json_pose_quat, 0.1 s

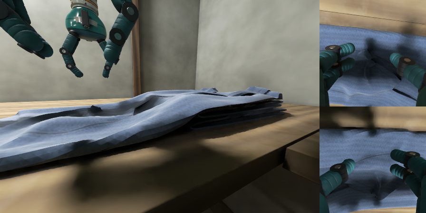R 313 70 938, -1 3 -100, -38 92 3, 49, tips 0 -33 145, 12 32 147, -12 33 147. L 517 157 937, 4 0 -100, 39 -92 1, 49, tips 0 33 146, 12 -33 146, -12 -33 147. Base. Head -5 10. Camera 179 -8 892, 98 -9 -17, -9 -100 0
{"right": {"position": [0.313, 0.070, 0.938], "rotation": [0.002, 0.195, -0.981, -0.015], "gripper": 0.049, "thumb": [0.000, -0.033, 0.145], "index": [0.012, 0.032, 0.147], "middle": [-0.012, 0.033, 0.147]}, "left": {"position": [0.517, 0.157, 0.937], "rotation": [0.002, 0.980, 0.197, 0.019], "gripper": 0.049, "thumb": [0.000, 0.033, 0.146], "index": [0.012, -0.033, 0.146], "middle": [-0.012, -0.033, 0.147]}, "base": [0.000, 0.000, 0.000], "head": [-0.088, 0.173]}

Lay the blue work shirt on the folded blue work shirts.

{"right": {"position": [0.295, 0.106, 0.930], "rotation": [0.002, 0.178, -0.984, -0.015], "thumb": [0.000, -0.034, 0.145]}, "left": {"position": [0.500, 0.191, 0.931], "rotation": [-0.011, 0.984, 0.175, 0.005], "thumb": [0.000, 0.034, 0.146], "middle": [-0.012, -0.032, 0.147]}, "head": [-0.087, 0.173]}
